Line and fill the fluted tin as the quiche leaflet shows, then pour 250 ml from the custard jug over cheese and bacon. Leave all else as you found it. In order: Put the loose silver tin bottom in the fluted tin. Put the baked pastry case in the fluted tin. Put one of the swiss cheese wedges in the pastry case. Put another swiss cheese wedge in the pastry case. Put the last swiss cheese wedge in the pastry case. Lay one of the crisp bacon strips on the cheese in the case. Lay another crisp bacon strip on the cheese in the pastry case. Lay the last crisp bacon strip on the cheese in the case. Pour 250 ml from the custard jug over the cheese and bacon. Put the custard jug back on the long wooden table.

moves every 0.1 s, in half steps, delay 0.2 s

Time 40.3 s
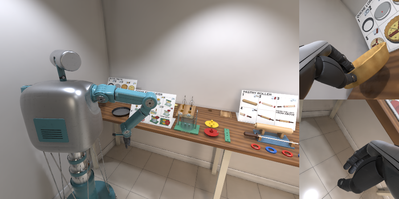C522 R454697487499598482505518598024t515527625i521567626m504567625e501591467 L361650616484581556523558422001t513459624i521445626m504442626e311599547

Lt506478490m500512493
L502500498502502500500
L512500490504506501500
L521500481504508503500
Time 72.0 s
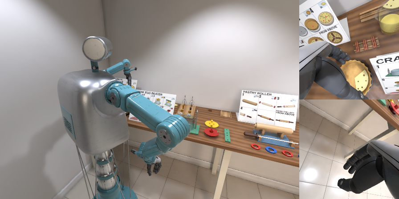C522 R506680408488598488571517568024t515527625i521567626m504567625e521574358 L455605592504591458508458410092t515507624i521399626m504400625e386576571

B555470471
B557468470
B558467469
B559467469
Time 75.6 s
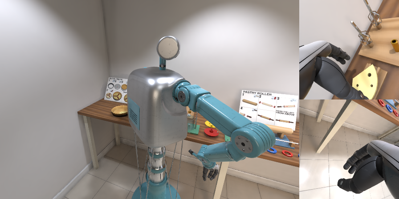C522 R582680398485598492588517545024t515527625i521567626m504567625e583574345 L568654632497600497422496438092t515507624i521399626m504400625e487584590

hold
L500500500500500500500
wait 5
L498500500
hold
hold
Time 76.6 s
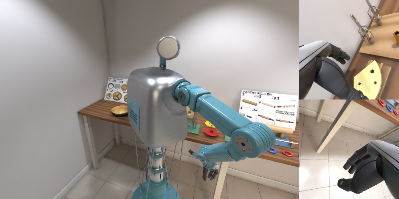C522 R582680398485598492588518545024t515527625i521567626m504567625e583574345 L566659635500600500418500442092t515507624i521399626m504400625e487585590

hold
L497514495
L491530493
L491548493
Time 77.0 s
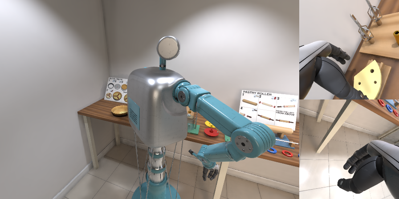C522 R582680398485598492588518545024t515527625i521567626m504567625e583574345 L566659635500600500418500442092t515507624i521399626m504400625e487585590

L494558497
L498550498
L500534500
L500516500
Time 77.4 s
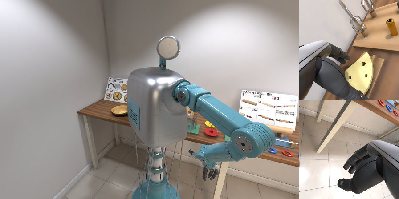C522 R582680398485598492588518545024t515527625i521567626m504567625e583574345 L565669634500600500418500442092t515507624i521399626m504400625e488589588

hold
hold
Lt500497500i500503500m500503500
L500500500t500491500i500508500m500508500
Lt500488500i500511500m500512500
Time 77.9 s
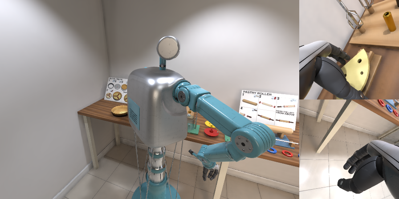C522 R582680398485598492588518545024t515527625i521567626m504567625e583574345 L565672634500600500418500442092t515507624i521399626m504400625e489592587

Lt500497500i500501500m500501500
Lt500495500i500503500m500502500
Lt500489500i500507500m500504500
Lt500482500i499513500m500508500
hold
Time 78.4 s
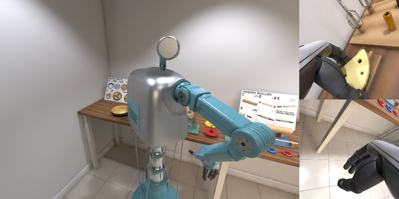C522 R582680398485598492588518545024t515527625i521567626m504567625e583574345 L565672634500600500418500442076t515498625i521407626m504407625e489592587

Lt501484499i499510500m500507499
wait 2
Li500510500
Lt501486500i500509500m500505500
Lt500487500i500508500
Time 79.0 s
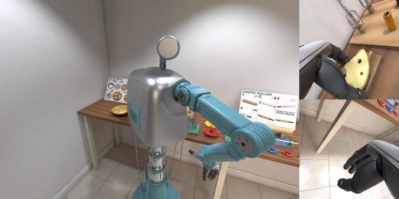C522 R582680398485598492588518545024t515527625i521567626m504567625e583574345 L565672634500600500418500442069t515494624i521411626m504410625e489592587

L500498500t500489500i500507500m500504500
L500488500i500506500
L500474500
L500460500
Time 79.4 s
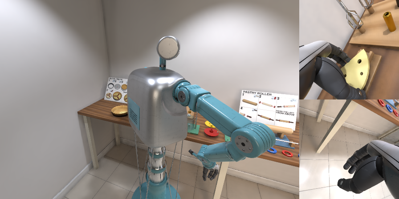C522 R582680398485598492588518545024t515527625i521567626m504567625e583574345 L565672634500600500418500442069t515495624i521411625m504410625e489592587

L500452500
L500460500t500489500
L500474500
L500486500
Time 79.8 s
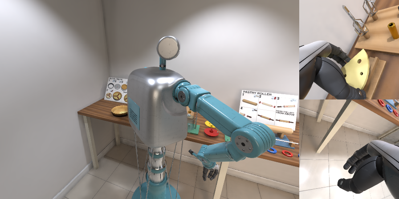C522 R582680398485598492588517545024t515527625i521567626m504567625e583574345 L565663634500600500418500442070t515495624i521411625m504410625e486588589

hold
hold
hold
L488488510500494502500
L472472522497484504500
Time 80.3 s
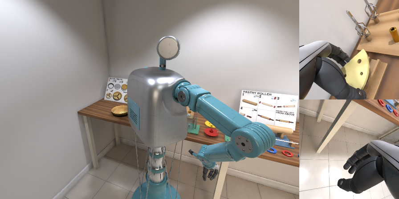C522 R582680398485598492588518545024t515527625i521567626m504567625e583574345 L565661634500600500418500442070t515495624i521411625m504410625e485586589

L452454535495472505500
L437444545493462507500
L424446549495454509500
L418452549495452507500
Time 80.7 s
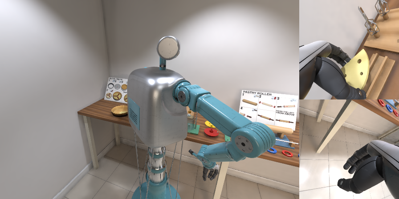C522 R582680398485598492588518545024t515527625i521567626m504567625e583574345 L561657637498600498423497436070t515495624i521411625m504410625e482582590

L412456548495450505500
L406460545495448505500
L405460539497446504500
L404460532497446504500
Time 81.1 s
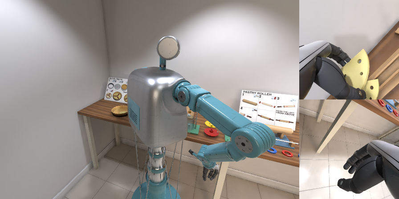C522 R582680398485598492588517545024t515527625i521567626m504567625e583574345 L541645648494600492453491412069t515495624i521411625m504410625e475574590

L401462528500446502500
L397466523500444500500
L396470517500444500500
L393474511500442500500
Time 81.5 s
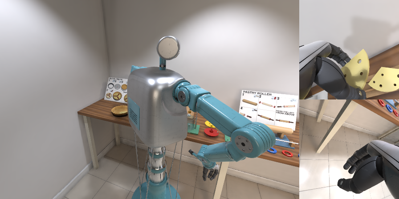C522 R582680398485598492588517545024t515527625i521567626m504567625e583574345 L523637654496599489487488402069t515495624i521411625m504410625e467565589

L394478505500442498500
L393484498502442498500
L394490490502442498500e472464482
L395494485502442498500e472472482
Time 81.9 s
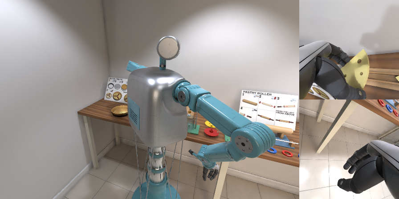C522 R582680398485598492588517545024t515527625i521567626m504567625e583574345 L498631657503599489534489407069t515495624i521411625m504410625e461556586

L396500479502442498500
L397506471502442500500
L402510463500442500500
L405516458500442500500
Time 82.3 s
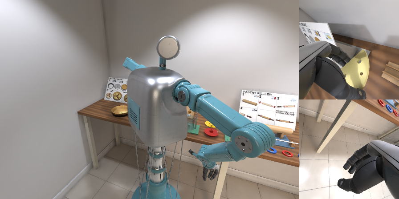C522 R582680398485598492588517545024t515527625i521567626m504567625e583574345 L479629655508599493566489425069t515495624i521411625m504410625e455548582

L408522450502442500500
L411528444502442500500t501490500
L418534439500444502500
L425538432497444504500
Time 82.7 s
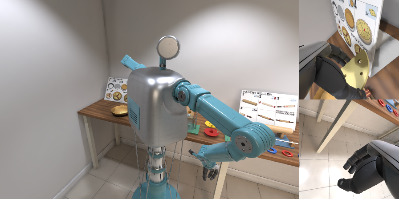C522 R582680398485598492588517545024t515527625i521567626m504567625e583574345 L455633645511599499593490465069t515495624i521411625m504410625e452543579

L434542428497446504500
L440546424497448504500
L447550419495448505500
L455552419495450507500
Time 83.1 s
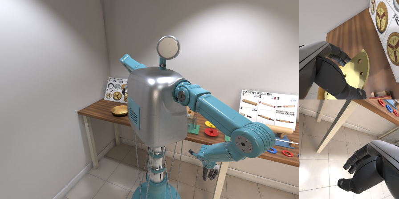C522 R582680398485598492588517545024t515527625i521567626m504567625e583574345 L439641631509600503599491506070t515495624i521411625m504410625e450542577

L464554418493454507500
L471552423493458507500
L480538442495470505500
L489524462495480503500
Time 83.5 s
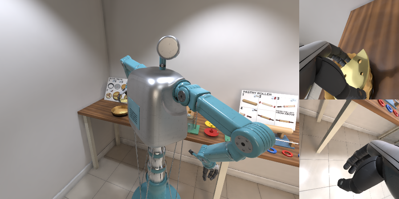C522 R582680398485598492588517545024t515527625i521567626m504567625e583574345 L429652613503600502591496542069t515495624i521411625m504410625e451546579

L495512481498490502500
hold
hold
hold
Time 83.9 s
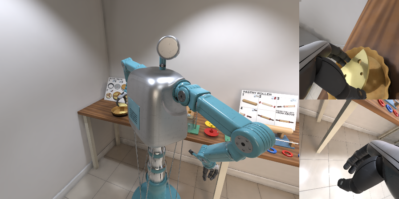C522 R582680398485598492588517545024t515527625i521567626m504567625e583574345 L426658604500600500583500556069t515495624i521411625m504410625e452549580

L500522502
L500544502
L500556502
L500554502
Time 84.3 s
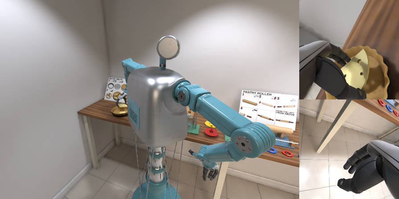C522 R582680398485598492588517545024t515527625i521567626m504567625e583574345 L426661604500600500583500556069t515495624i521411625m504410625e452551581

L500544500
L500530500
L500516500
L500506500
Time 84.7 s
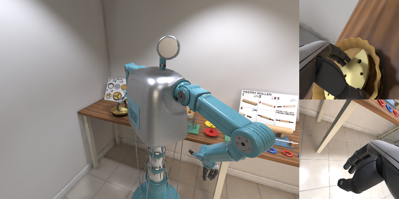C522 R582680398485598492588518545024t515527625i521567626m504567625e583574345 L426672605500600500583500556069t515495624i521411625m504410625e457560584

hold
Lt499490500
Lt499493500i500504500m500503499
Lt500498500i500501500m500501500
Lt501500500i500499500m500499500
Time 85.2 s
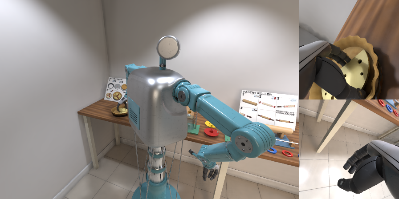C522 R582680398485598492588518545024t515527625i521567626m504567625e583574345 L426673605500600500583500556069t515495624i521411625m504410625e457562585

Lt501501500i500499500m500499500
Lt500502500i500498500m500498500
Lt500502500i500497500m500497500
Lt500503500
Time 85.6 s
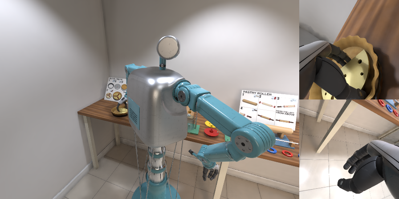C522 R582680398485598492588518545024t515527625i521567626m504567625e583574345 L426673605500600500583500556072t515496624i521410625m504409625e457562585

Lm500499500
hold
L500496500507498491500
L500492500513498482500
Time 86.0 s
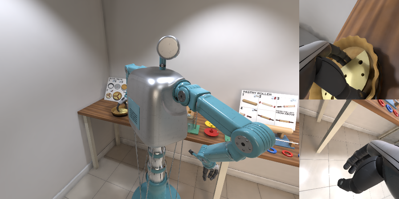C522 R582680398485598492588517545024t515527625i521567626m504567625e583574345 L426673605500600500583500556077t515499624i521407625m504406625e457562585

L498488498516500474500t500501500
L500486498519502470500
L500486500521500471500e467462475
L498488500520500473500
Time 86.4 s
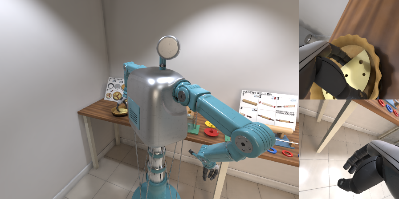C522 R582680398485598492588517545024t515527625i521567626m504567625e583574345 L426671605514599509581483556078t515500624i521406625m504406625e455557583

L504490501516500476500
L510492503511500483500
L508496503505500491500
L504496501
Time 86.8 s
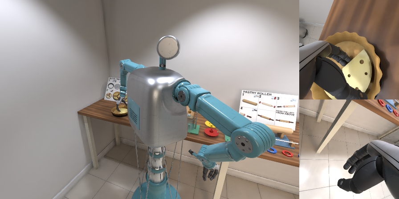C522 R582680398485598492588517545024t515527625i521567626m504567625e583574345 L427669605531593521576462552078t515500624i521406625m504406625e448551578

L500486500
L498470500500500500500
L496452497
L496442497
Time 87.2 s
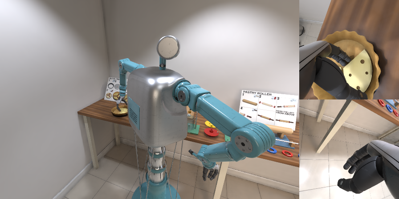C522 R582680398485598492588518545024t515527625i521567626m504567625e583574345 L429666606535591524575458551078t515500624i521406625m504406625e446549576

L496450497
L498468500
L500484500
hold
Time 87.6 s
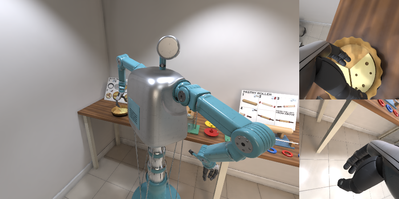C522 R582680398485598492588517545024t515527625i521567626m504567625e583574345 L428657605535591524575458551078t515500624i521406625m504406625e444540572

hold
hold
L515488506498512498500t500505500i500495500m500495500
L532472513497528495500t500507500i500493500m500493500
L551454522495542493500
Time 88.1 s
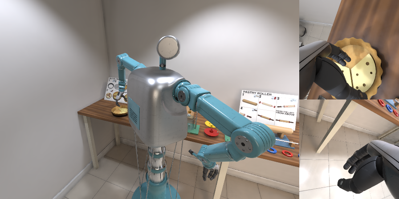C522 R582680398485598492588518545024t515527625i521567626m504567625e583574345 L428654605535591524575458551078t515500624i521406625m504406625e444539571

L567444528495552493500i500498500
L575442529495558491500
L577446528495560491500
L579454526497560492500
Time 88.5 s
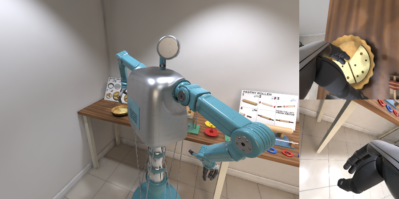C522 R582680398485598492588517545024t515527625i521567626m504567625e583574345 L438646609543590510585456530092t515507624i521399625m504400625e444533569

L581462524499560490500
L583468524499560490500
L584470522501560490500
L586474521503558490500
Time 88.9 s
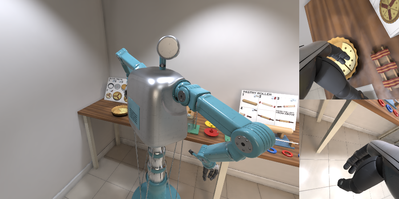C522 R582680398485598492588518545024t515527625i521567626m504567625e583574345 L453636613547587490588452497092t515507624i521400625m504400625e445530567

L588476519505558491500
L590478517507558491500
L592480520510558489500
L594482518514558490500
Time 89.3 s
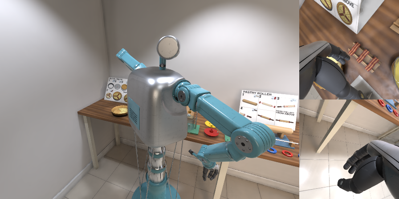C522 R582680398485598492588518545024t515527625i521567626m504567625e583574345 L473630618543584468572447455092t515507624i521400625m504400625e446531569

L596484518518556488500
L598488519520554489500
L602490521522552489500
L606494524528550488500
